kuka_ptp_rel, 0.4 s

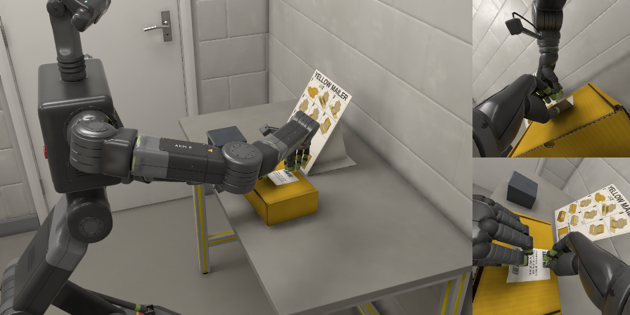R joints 78 18 -84 60 102 -55 -36, 574 -15 912, -6 3 -100, 34 94 0, 0, tips 15 45 123, 23 51 125, 4 50 125, -12 51 122, -28 53 109. L joints 15 -1 -51 100 -64 -64 67, 497 -25 918, 74 8 -67, -66 -8 -75, 16, tips 15 -31 125, 21 -62 125, 4 -62 125, -12 -63 121, -27 -65 109. Torso joints 325. Base. Camera 24 -1335 1802, 24 82 -51, 96 -29 -3

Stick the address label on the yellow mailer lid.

R: PTP_REL {A1 -0.60, A2 -1.17, A3 1.03, A4 -2.24, A5 1.34, A6 -2.13, A7 -5.61}
L: GRIP(16.3)
